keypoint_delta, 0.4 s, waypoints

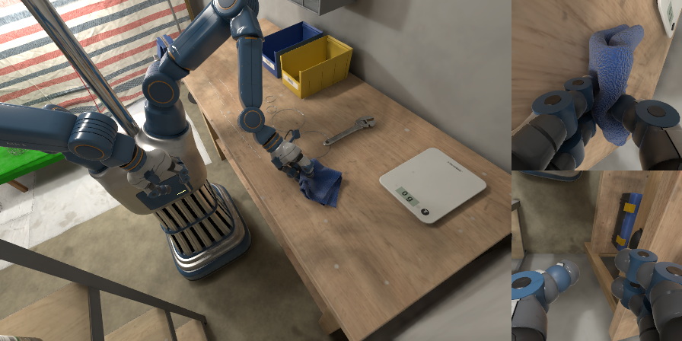R -294 496 359, 26 95 14, 79 -30 53, 30, tips 0 -27 116, 15 25 117, -15 25 117. L 56 600 425, 62 66 -41, 56 -75 -36, 2, tips 0 18 117, 16 -6 119, -14 -7 119. Camera 642, -12 80 59, 99 14 0

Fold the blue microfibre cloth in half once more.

R500500499497502499504498504t500500500i500500500m500501501 L502497499514483491487518508t500510500i499482500m499482499
